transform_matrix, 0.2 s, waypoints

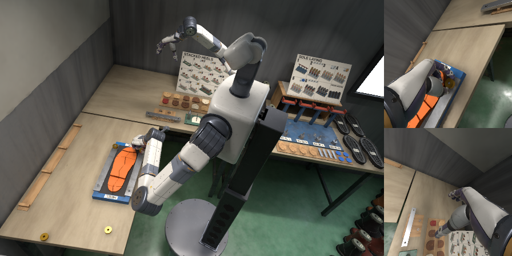R 538 -317 432, 0 0 -100, 100 0 0, 96, tips 15 -12 123, 21 106 124, 4 106 125, -13 107 122, -28 104 102. L 438 61 53, 0 0 -100, -98 21 0, 5, tips 0 -32 124, 30 -59 125, 7 -45 70, -10 -41 62, -22 -41 55. Camera -39 786 1066, 22 -70 -68, -89 -43 16
right matrix: 0.000 1.000 0.000 0.538 1.000 0.000 0.000 -0.317 0.000 0.000 -1.000 0.432; gripper: 0.096; thumb: 0.015 -0.012 0.123; index: 0.021 0.106 0.124; middle: 0.004 0.106 0.125; ring: -0.013 0.107 0.122; little: -0.028 0.104 0.102
left matrix: -0.209 -0.978 -0.004 0.438 -0.978 0.209 0.001 0.061 0.000 0.005 -1.000 0.053; gripper: 0.005; thumb: 0.000 -0.032 0.124; index: 0.030 -0.059 0.125; middle: 0.007 -0.045 0.070; ring: -0.010 -0.041 0.062; little: -0.022 -0.041 0.055

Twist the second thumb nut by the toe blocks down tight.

left matrix: -0.210 -0.978 -0.005 0.438 -0.978 0.210 0.001 0.061 0.000 0.005 -1.000 0.053; gripper: 0.008; thumb: -0.003 -0.029 0.124; index: 0.032 -0.062 0.125; middle: 0.007 -0.045 0.069; ring: -0.010 -0.041 0.061; little: -0.021 -0.041 0.054
